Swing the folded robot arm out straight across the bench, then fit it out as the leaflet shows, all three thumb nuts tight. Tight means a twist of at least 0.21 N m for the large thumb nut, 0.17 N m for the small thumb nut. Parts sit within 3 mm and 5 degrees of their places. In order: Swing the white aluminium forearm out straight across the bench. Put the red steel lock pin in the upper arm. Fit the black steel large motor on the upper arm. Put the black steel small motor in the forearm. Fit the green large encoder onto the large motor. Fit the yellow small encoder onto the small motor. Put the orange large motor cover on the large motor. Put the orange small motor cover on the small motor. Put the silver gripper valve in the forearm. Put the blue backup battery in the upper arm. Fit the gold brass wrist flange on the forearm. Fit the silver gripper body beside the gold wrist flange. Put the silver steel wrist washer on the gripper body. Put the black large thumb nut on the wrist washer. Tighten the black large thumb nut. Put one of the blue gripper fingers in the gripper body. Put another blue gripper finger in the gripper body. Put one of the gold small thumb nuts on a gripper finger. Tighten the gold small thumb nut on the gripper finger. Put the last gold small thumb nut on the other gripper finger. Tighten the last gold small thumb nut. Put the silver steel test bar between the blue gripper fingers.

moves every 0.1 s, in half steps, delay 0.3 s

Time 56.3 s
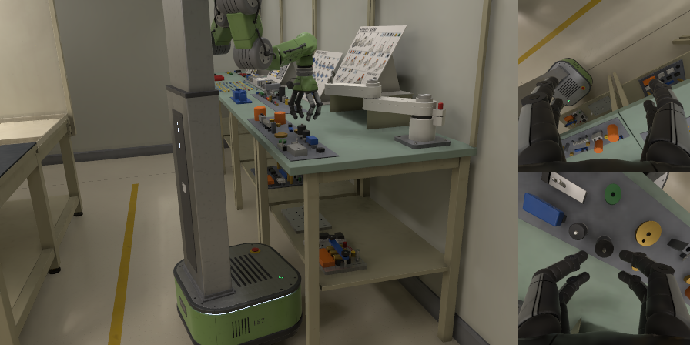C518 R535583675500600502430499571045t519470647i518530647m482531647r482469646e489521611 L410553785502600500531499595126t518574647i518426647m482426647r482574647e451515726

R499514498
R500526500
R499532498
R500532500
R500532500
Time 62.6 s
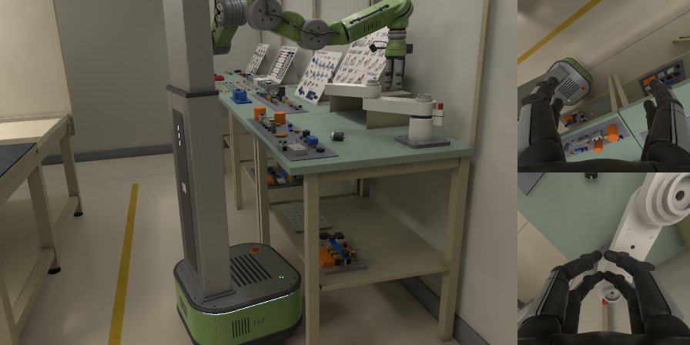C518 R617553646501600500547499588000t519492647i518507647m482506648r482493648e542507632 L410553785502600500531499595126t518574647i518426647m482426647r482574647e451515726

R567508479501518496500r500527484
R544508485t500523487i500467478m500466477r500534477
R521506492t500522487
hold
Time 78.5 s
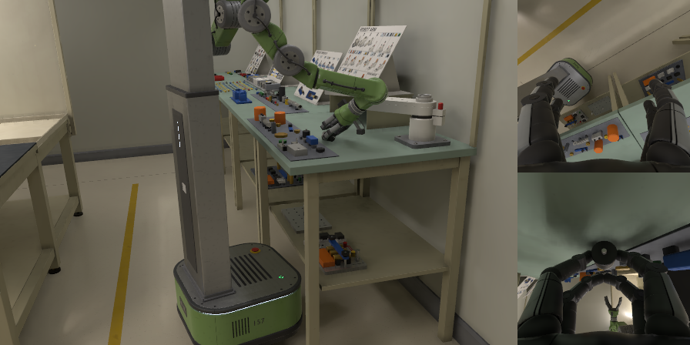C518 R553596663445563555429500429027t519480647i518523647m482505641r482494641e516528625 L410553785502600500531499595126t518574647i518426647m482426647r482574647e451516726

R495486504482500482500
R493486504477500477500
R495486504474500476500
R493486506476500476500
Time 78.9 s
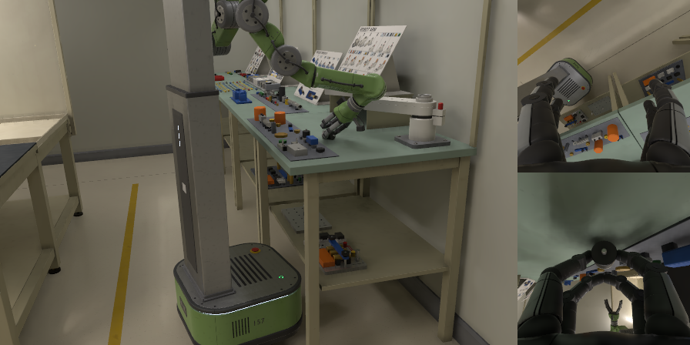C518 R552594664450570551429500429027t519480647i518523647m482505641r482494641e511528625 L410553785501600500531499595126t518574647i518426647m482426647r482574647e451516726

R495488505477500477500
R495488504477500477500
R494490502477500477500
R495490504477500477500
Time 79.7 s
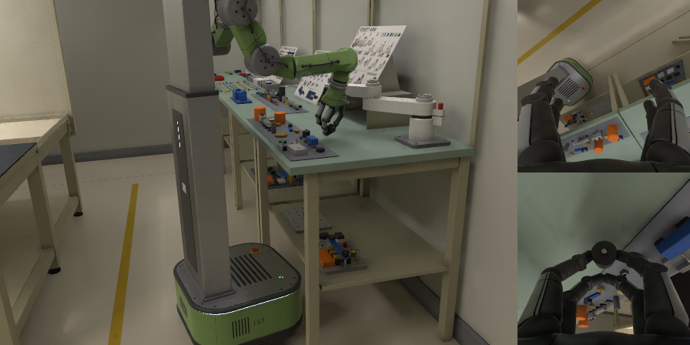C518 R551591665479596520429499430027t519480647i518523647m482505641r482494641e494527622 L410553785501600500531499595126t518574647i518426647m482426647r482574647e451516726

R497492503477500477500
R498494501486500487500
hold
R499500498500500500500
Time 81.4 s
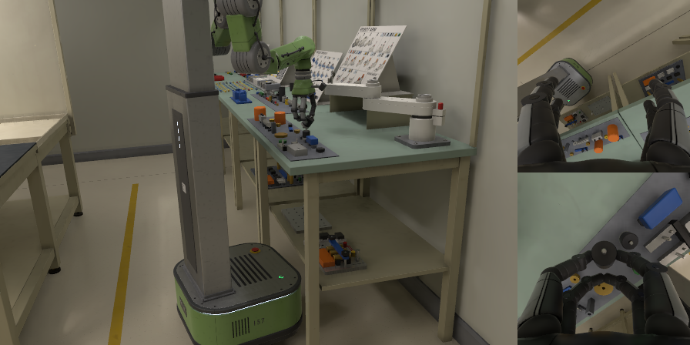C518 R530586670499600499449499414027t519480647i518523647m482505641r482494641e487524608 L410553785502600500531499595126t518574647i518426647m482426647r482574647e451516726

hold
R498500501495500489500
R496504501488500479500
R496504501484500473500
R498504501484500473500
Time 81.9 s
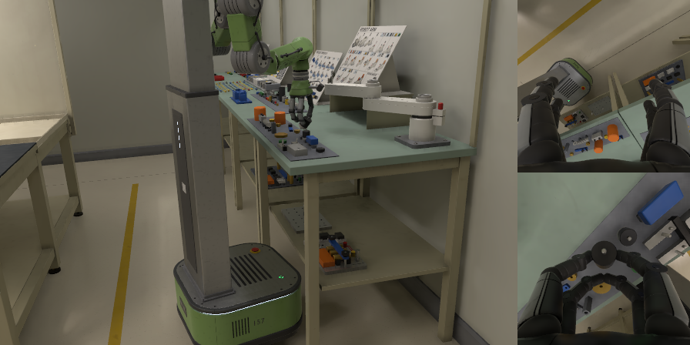C518 R529586670499600499449499414027t519480647i518523647m482505641r482494641e488524606 L410553785502600500531499595126t518574647i518426647m482426647r482574647e451516726

R498504501484500473500
R498506501484500473500
R499506502484500473500
R498506501484500473500
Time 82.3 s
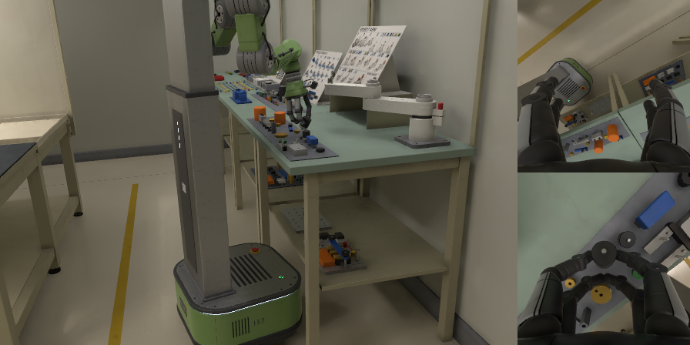C518 R529588670518598488449499414027t519480647i518523647m482505641r482494641e493524606 L410553785502600500531499595126t518574647i518426647m482426647r482574647e451516726

R498504501484500473500
R498506501482500474500
R498506501484500473500
R500504500485500475500
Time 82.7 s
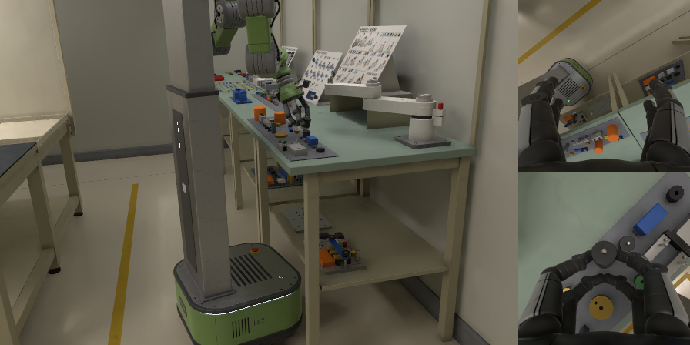C518 R529589670537590477449499414027t519480647i518523647m482505641r482494641e497525610 L410553785502600500531499595126t518574647i518426647m482426647r482574647e451516726

R500502500491500484500
R500500500496500495500
hold
hold
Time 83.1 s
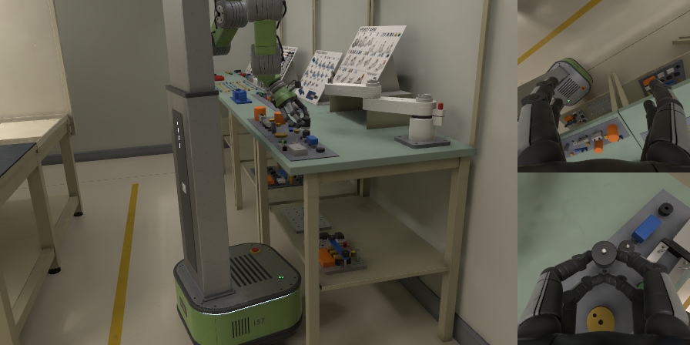C518 R529590670553578467448498414027t519480647i518523647m482505641r482494641e499526616 L410553785502600500531499595126t518574647i518426647m482426647r482574647e451516726

R492504502
R487510506
R486512508
R486512508
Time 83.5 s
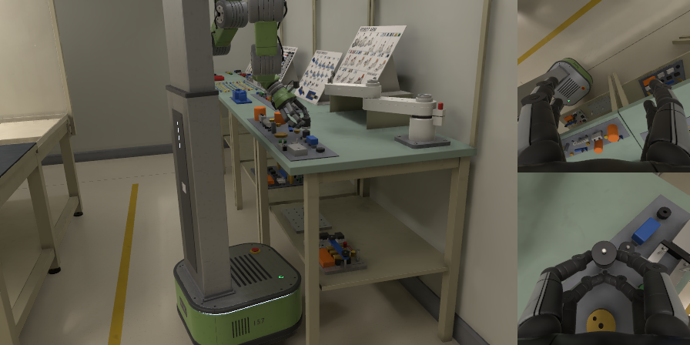C518 R529591670553578466448498414027t519480647i518523647m482505641r482494641e499526616 L410553785502600500531499595126t518574647i518426647m482426647r482574647e451516726

R487510506
R491506505
hold
hold
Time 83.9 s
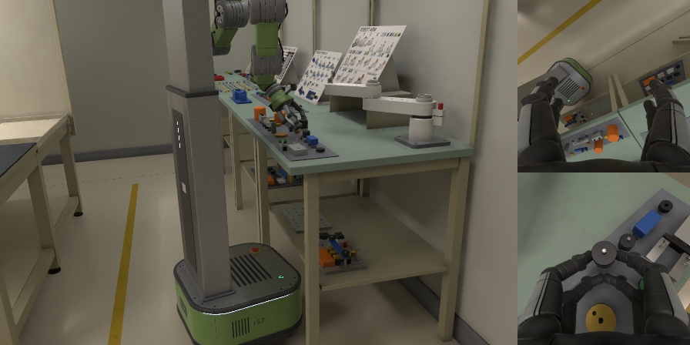C518 R526593672553577466448498414027t519480647i518523647m482505641r482494641e499527619 L410553785502600500531499595126t518574647i518426647m482426647r482574647e451516726

hold
R501502498
R501504498
R502506499
R502508499
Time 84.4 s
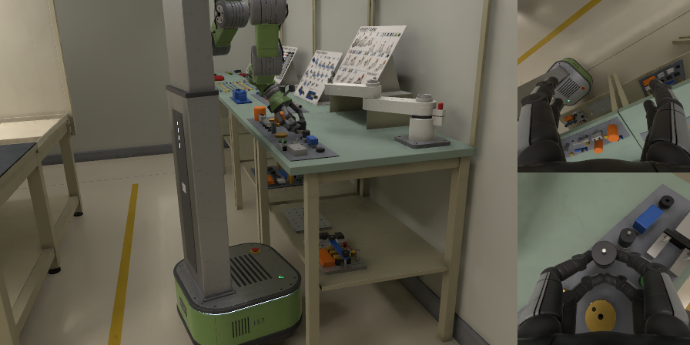C518 R526594672553578466448498414027t519480647i518523647m482505641r482494641e499527619 L410553785502600500531499595126t518574647i518426647m482426647r482574647e451516726

R501508498
R499506498
R499506498t500522491
R499506498
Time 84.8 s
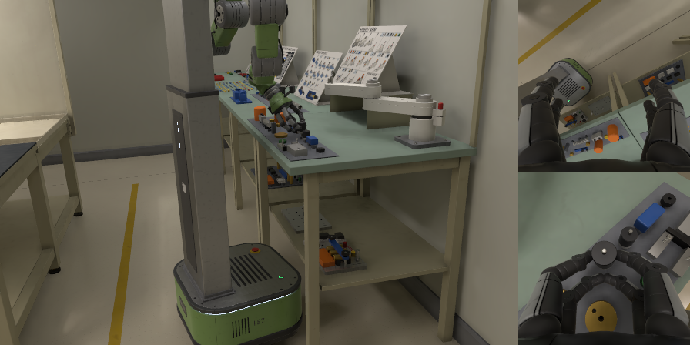C518 R526596673553578466448498414027t519480647i518523647m482505641r482494641e499528620 L410553785502600500531499595126t518574647i518426647m482426647r482574647e451516726

hold
hold
hold
R500502500
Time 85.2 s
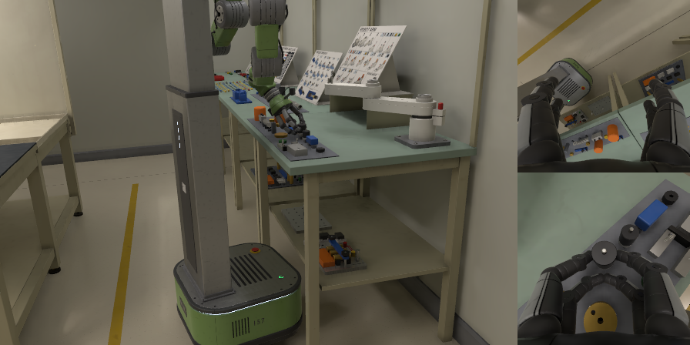C518 R526597672553578466448498414027t519480647i518523647m482505641r482494641e499528620 L410553785502600500531499595126t518574647i518426647m482426647r482574647e451516726

R500504500
R499504498
hold
hold
hold
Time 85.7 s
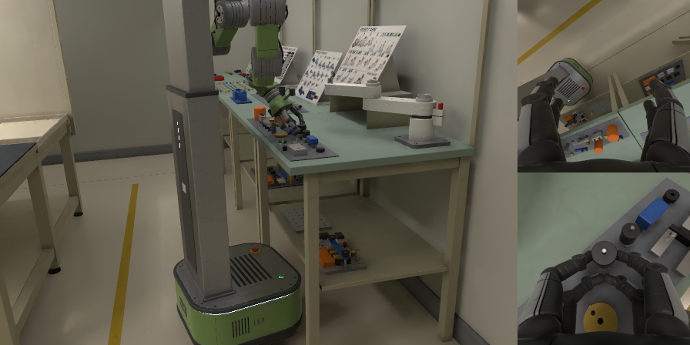C518 R526598673553578466448498414027t519480647i518523647m482505641r482494641e499528620 L410553785502600500531499595126t518574647i518426647m482426647r482574647e451516726

R501500498t500511496i500484495m500494497r500506497
Rt500499500i500499500m500499500r500501500
Ri500501500m500501500r500499500
Rt500499500i500501500m500501500r500498500
R500500500t500499500i500502500m500502500r500498500
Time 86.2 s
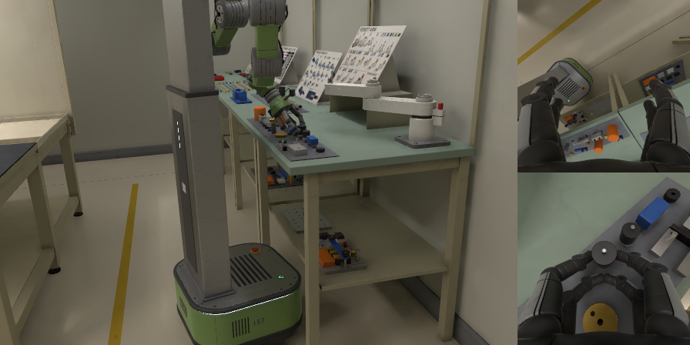C518 R526598672553578466448498414029t519479647i518524647m482506641r482494641e499528620 L410553785502600500531499595126t518574647i518426647m482426647r482574647e451516726

Rt500498500i500502500m500502500r500498500
Rt500492500i500508500m500515503r500486503
Rt500490500i500511499m500521504r500479504
Ri500508499m500520504r500480504
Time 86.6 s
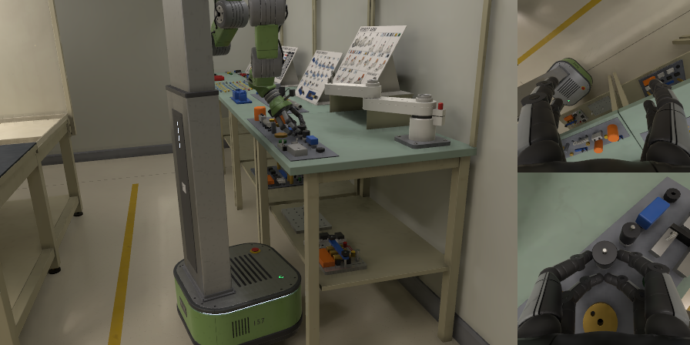C518 R526598673553578466448498414033t519477647i518527647m482508642r482492642e499528620 L410553785502600500531499595126t518574647i518426647m482426647r482574647e451516726

Ri500502499m500514502r500486502
Ri500498500r500493501
hold
hold
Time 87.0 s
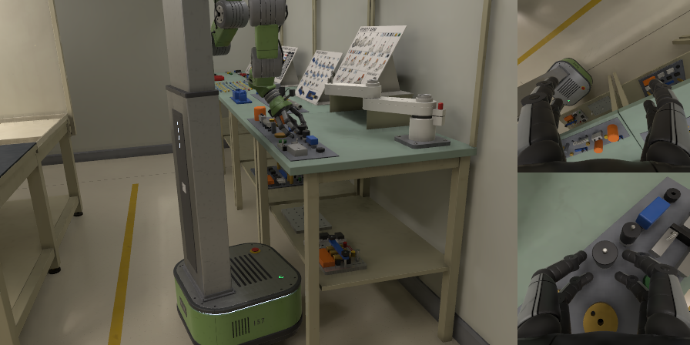C518 R526598673553578466448498414052t519467647i518535646m482529646r482471646e499528620 L410553785502600500531499595126t518574647i518426647m482426647r482574647e451516726

Rr500499500
Rm500501501
hold
R501494498504500505500
R501484498511500516500
R501478498515500525500
R501476496516500527500
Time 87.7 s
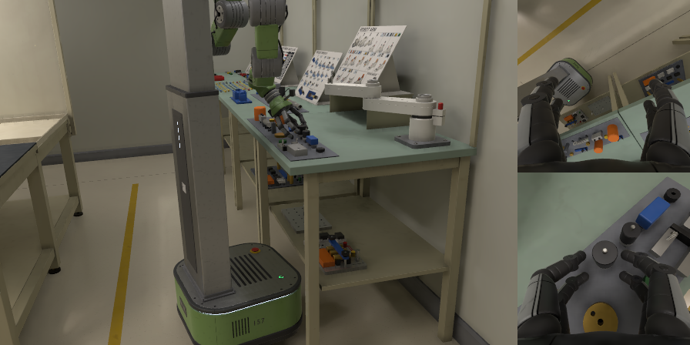C518 R526598673553578466448498414050t519467647i518533647m482533647r482468646e499528619 L410553785502600500531499595126t518574647i518426647m482426647r482574647e451516726

R501476498516500527500
R501476498516500527500
R503476497516500527500
R503476497516500527500
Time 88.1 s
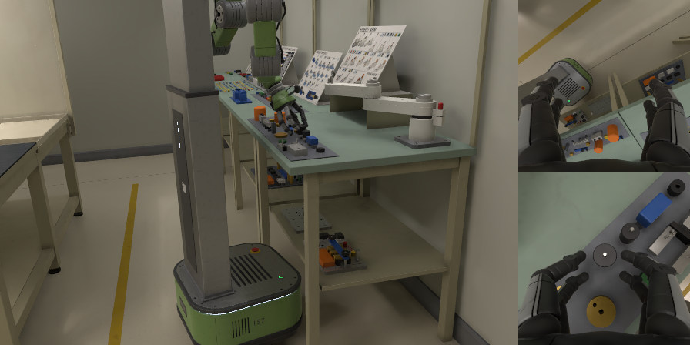C518 R525593673538589475449498414050t519467647i518533647m482533647r482468646e498526611 L410553785502600500531499595126t518574647i518426647m482426647r482574647e451516726

R503478497516500527500
R503478495516500527500
R503478497516500527500
R505478496516500527500
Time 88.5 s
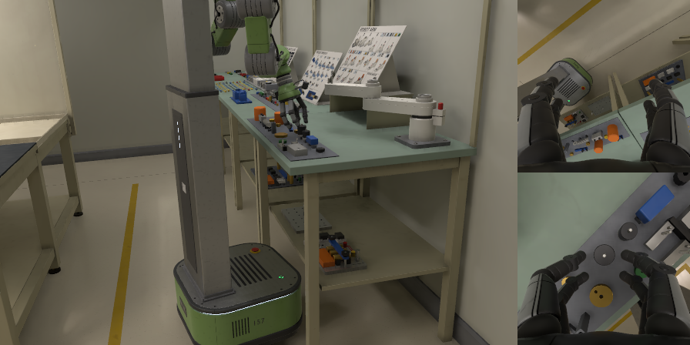C518 R525588673519597487449498414050t519467647i518533647m482533647r482468646e494525606 L410553785502600500531499595126t518574647i518426647m482426647r482574647e451516726

R506482498514500519500
R501490498507500509500
R499498498
hold
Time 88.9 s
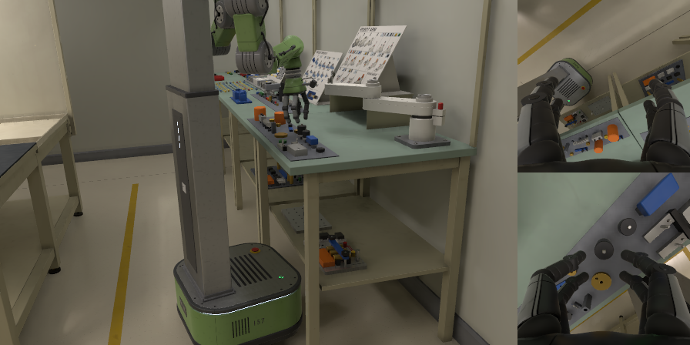C518 R525583673500600498449499414050t519467647i518533647m482533647r482468646e489523606 L410553785502600500531499595126t518574647i518426647m482426647r482574647e451516726

hold
R500500500500510500500t500503499i500497499m500497499r500502500
R501498502500520500500t500508498i500490498m500490498r500509498
R502498501500524500500t500503500i500497500m500496500r500503500
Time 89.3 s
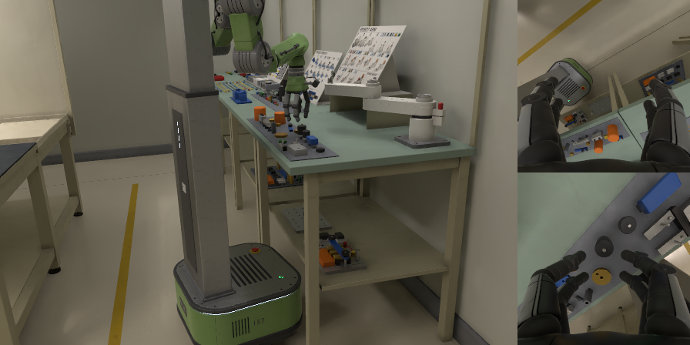C518 R525583673498600500450499414050t519467647i518533647m482533647r482468646e488523606 L410553785502600500531499595126t518574647i518426647m482426647r482574647e451516726

R502500499500522500500t500499501i500501501m500501501r500499501
R500500500500514500500t500497501m500504501r500496501
hold
hold
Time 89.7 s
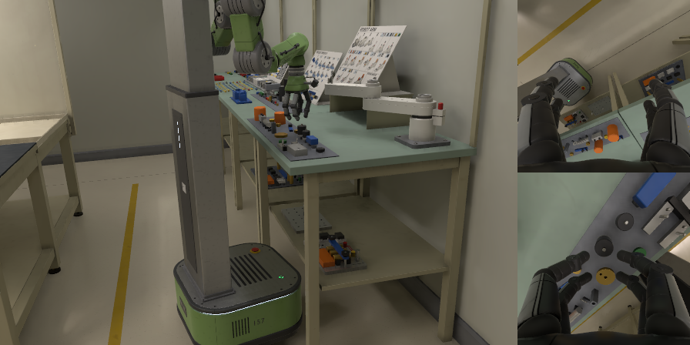C518 R525583673498600500437499422041t519471646i518528646m482528646r482472646e489524607 L410553785502600500531499595126t518574647i518426647m482426647r482574647e451516726

hold
R501518498
R503536497
R501542498
R501540498
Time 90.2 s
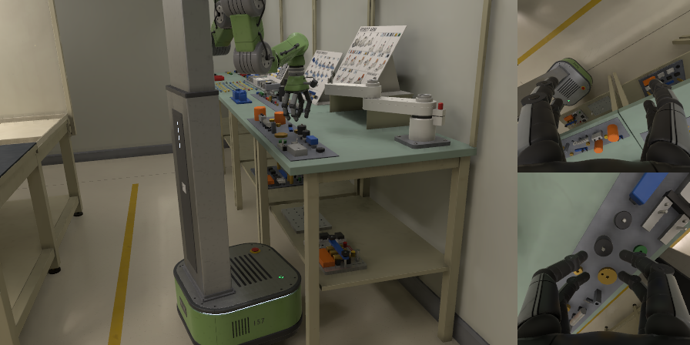C518 R525583674499600500435499424045t519470647i518531647m482530647r482469646e489524607 L410553785502600500531499595126t518574647i518426647m482426647r482574647e451516726

R500536500
R500528500
R500514500
R499504498
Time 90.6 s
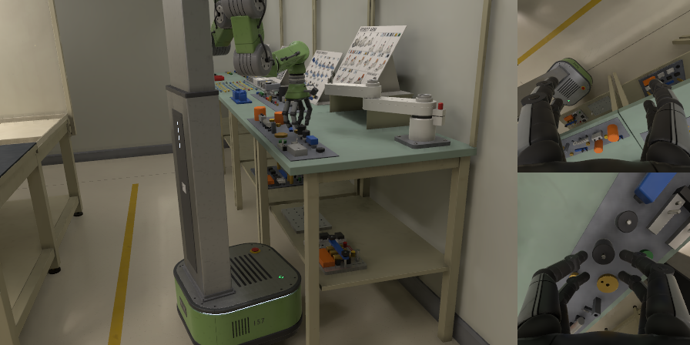C518 R526592673498600500435499424045t519470647i518531647m482530647r482469646e489526607 L410553785502600500531499595126t518574647i518426647m482426647r482574647e451516726

hold
hold
Rt500503500i500497500m500497500r500502500
Rt500505500i500495500m500495500r500505500
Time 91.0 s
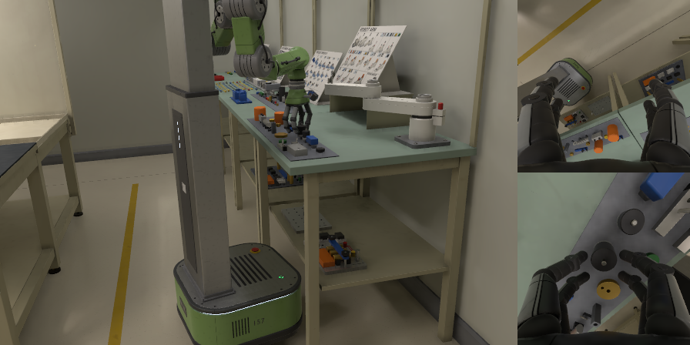C518 R526595673499600500435499424045t519470647i518531647m482530647r482469646e489527607 L410553785502600500531499595126t518574647i518426647m482426647r482574647e451516726

Rt500505500i500495500m500495500
Rt500505500i500495500m500495500r500505500
Rt500505500i500495500m500495500r500505500
Rt500505500i500495500m500495500
Rt500501500i500498500m500495500r500504500
Ri500500499m500495500r500504501
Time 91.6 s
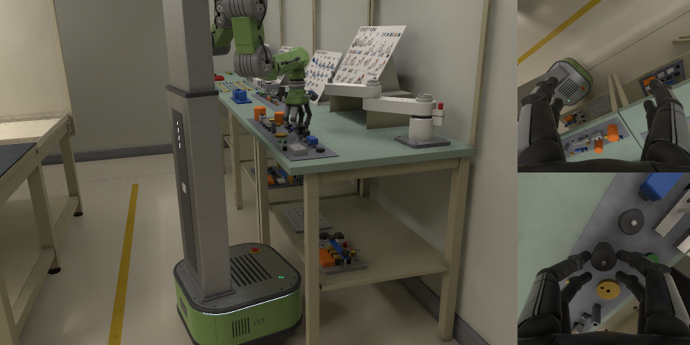C518 R526594673499600500435499424034t519476647i518525647m482525647r482474646e489527607 L410553785502600500531499595126t518574647i518426647m482426647r482574647e451516726

Rm500495500r500504500
Rm500495500r500505500
Rm500495500r500506500
Rm500495500r500505500
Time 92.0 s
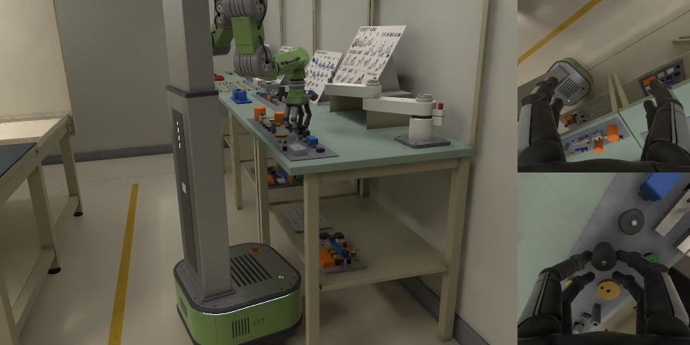C518 R526594673499600500435499424032t519476647i518525647m482519647r482479647e489527607 L410553785502600500531499595126t518574647i518426647m482426647r482574647e451516726

Ri500501500m500495500r500505500
Rm500495500r500506500
Rm500494500
Rm500494500r500505500
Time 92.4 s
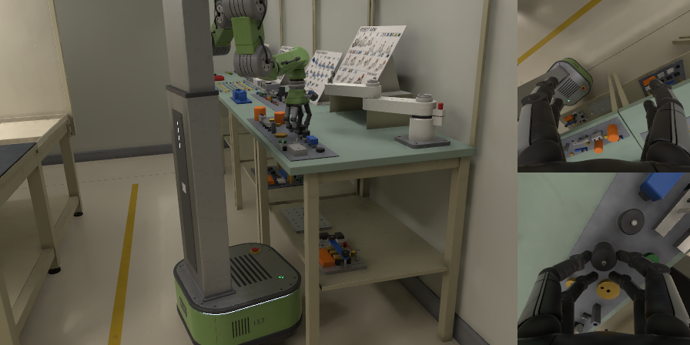C518 R526594673499600500435499424033t519476647i518525646m482514647r482485647e489527607 L410553785502600500531499595126t518574647i518426647m482426647r482574647e451516726

Rm500494500r500506500
Rr500506500
Rt500504499i500496499m500495498r500504498
Rt500512496i500485496m500486492r500514492
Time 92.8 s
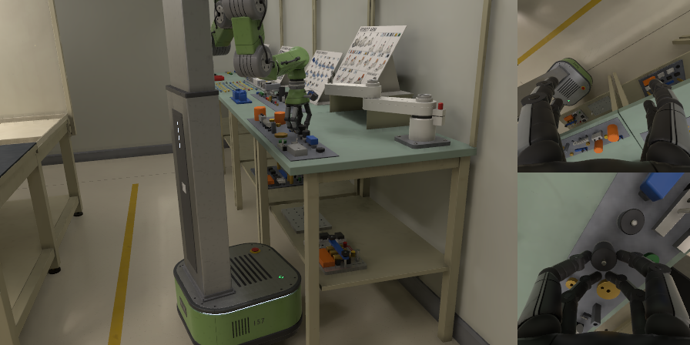C518 R526594673499600500435499424033t519476647i518526646m482507647r482490647e489527607 L410553785502600500531499595126t518574647i518426647m482426647r482574647e451516726

Rt500518493i500475491m500476485r500523486
Rt500520492i500473489m500474483r500526484
Ri500473489m500474484
R502494499
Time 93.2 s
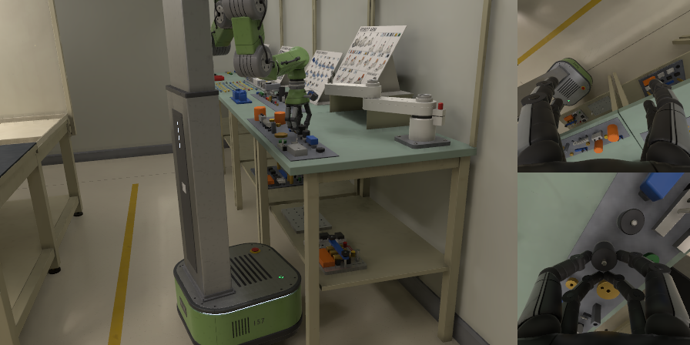C518 R526595673499600500435499424029t519479646i518524646m482505646r482493646e489527607 L410553785502600500531499595126t518574647i518426647m482426647r482574647e451516726

R502488499
R500482500
R499480498
R499468498
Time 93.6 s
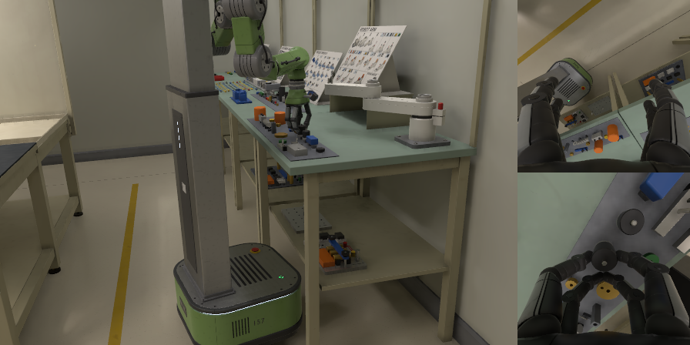C518 R526594673498600500435499424028t519479646i518523646m482504645r482494646e489526607 L410553785502600500531499595126t518574647i518426647m482426647r482574647e451516726

R501458498
R502458499
R500466500
R499480498
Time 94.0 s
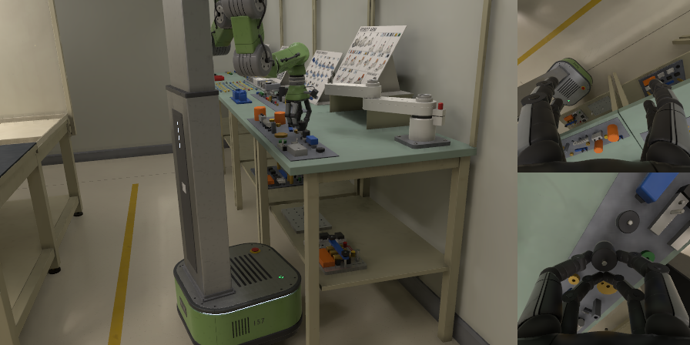C518 R526588673499600500435499424028t519479646i518523646m482504645r482494646e488525607 L410553785502600500531499595126t518574647i518426647m482426647r482574647e451516726

hold
hold
hold
R519490493
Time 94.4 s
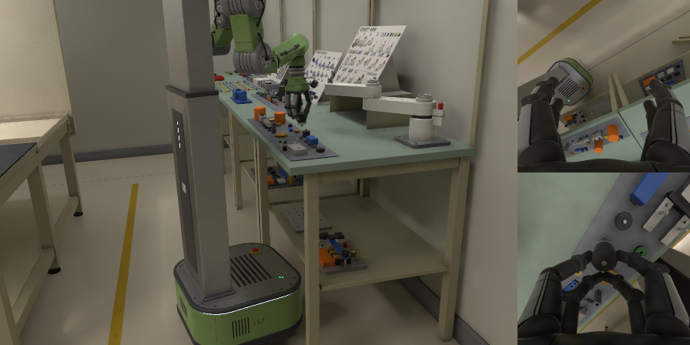C518 R526583673499600500435499424028t519479646i518523646m482504645r482494646e489524607 L410553785502600500531499595126t518574647i518426647m482426647r482574647e451516726

R540480487
R569468480
R590462472
R605460468500502500500
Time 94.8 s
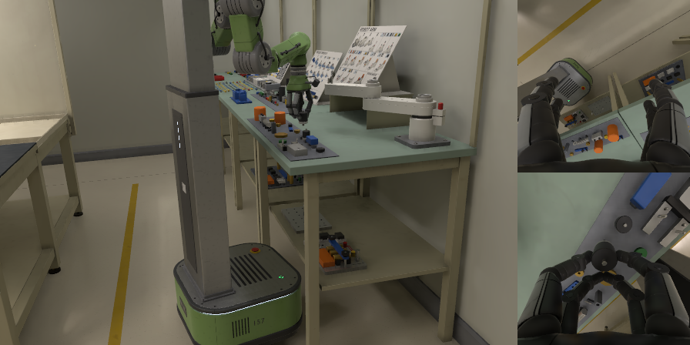C518 R530581672498600500435499424028t519479646i518523646m482504645r482494646e488524608 L410553785502600500531499595126t518574647i518426647m482426647r482574647e451516726

R615458467
R621458465498502499500
R621460465
R617460467
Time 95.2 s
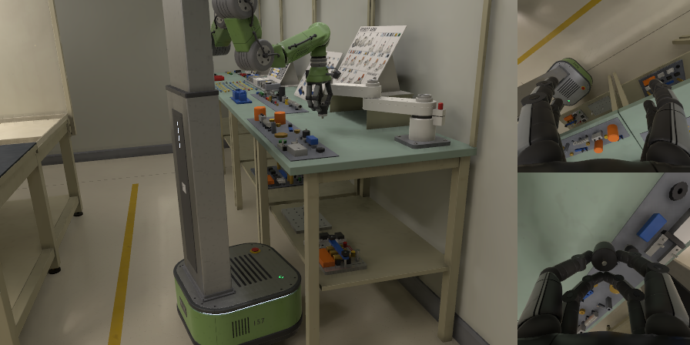C518 R551573666497600501435499424028t519479646i518523646m482504645r482494646e492522619 L410553785502600500531499595126t518574647i518426647m482426647r482574647e451516726

R615458467
R615454467499502498500
R615452467
R615452467
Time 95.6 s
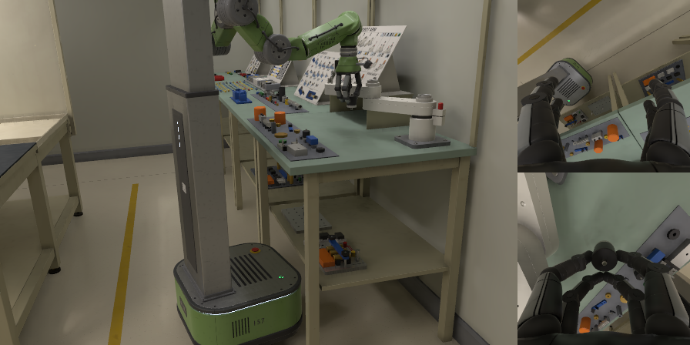C518 R576565659497600501434499425028t519479646i518523646m482504645r482494646e509518628 L410553785502600500531499595126t518574647i518426647m482426647r482574647e451516726

R615454467
R618460469499502498500
R617466471
R607480474499502496500
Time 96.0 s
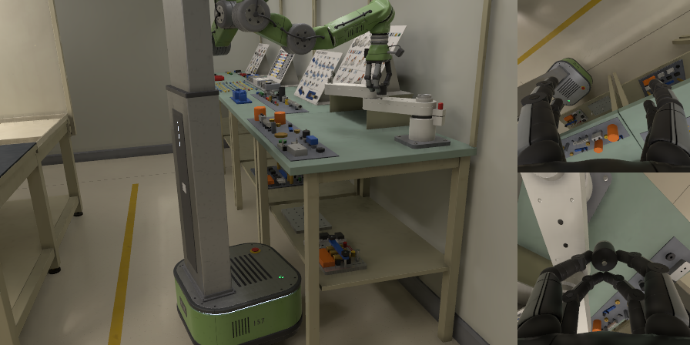C518 R600555652497600501434498425028t519479646i518523646m482504645r482494646e530510632 L410553785502600500531499595126t518574647i518426647m482426647r482574647e451516726

R590494479
R566502485
R545506489
R521504494
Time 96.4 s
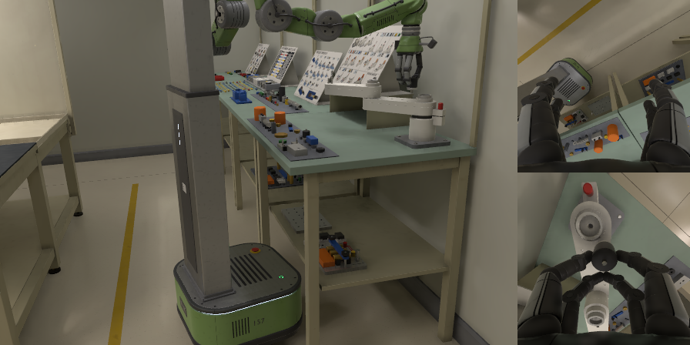C518 R623552646497600500433498426028t519480646i518523646m482504645r482494646e551502633 L411553785502600500531499595126t518574647i518426647m482426647r482574647e451516726

hold
hold
hold
hold
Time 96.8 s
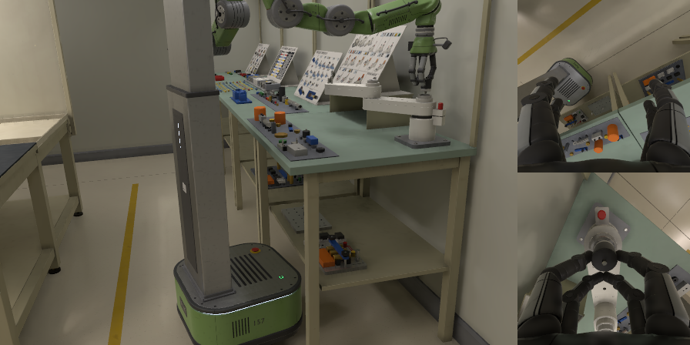C518 R629553645497600500432498426028t519480646i518523646m482504645r482494646e556500633 L410553785501600500531499595126t518574647i518426647m482426647r482574647e451516726

R499498502
R497498503
hold
hold
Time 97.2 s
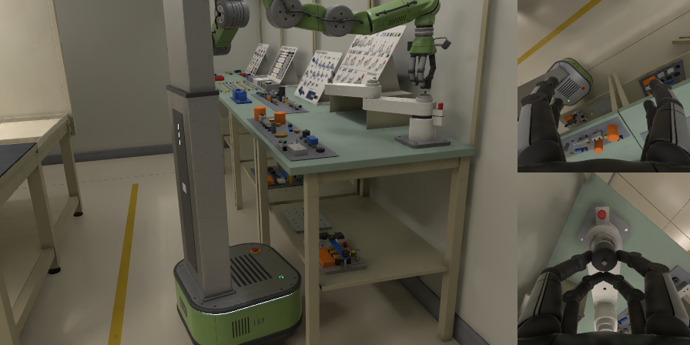C518 R629553645498600500432499426028t519480646i518523646m482504645r482494646e555500633 L410553785501600500531499595126t518574647i518426647m482426647r482574647e451516726

hold
R498502501
R498506501
R498506501
R498506501
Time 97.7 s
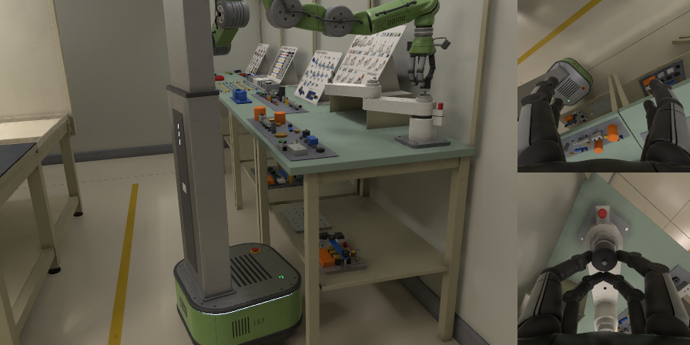C518 R629553646498600500432499426028t519480646i518523646m482504645r482494646e555500633 L410553785501600500531499595126t518574647i518426647m482426647r482574647e451516726

R498506499
R498506499
R498506499
R498506499
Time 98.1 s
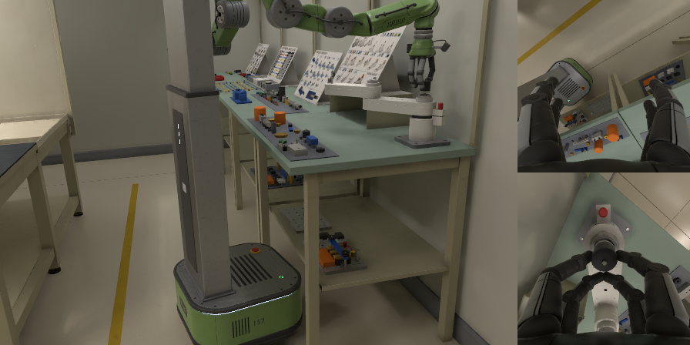C518 R629555646498600500432499426028t519480646i518523646m482504645r482494646e555501633 L410553785501600500531499595126t518574647i518426647m482426647r482574647e451516726

R498506499
R498504499
R498502499
hold
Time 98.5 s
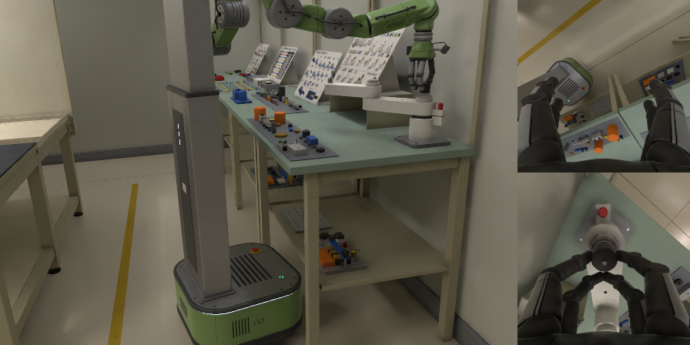C518 R629557646498600500432499426028t519480646i518523646m482504645r482494646e555502633 L410553785501600500531499595126t518574647i518426647m482426647r482574647e451516726

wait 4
R499496498
hold
hold
hold
R498500499
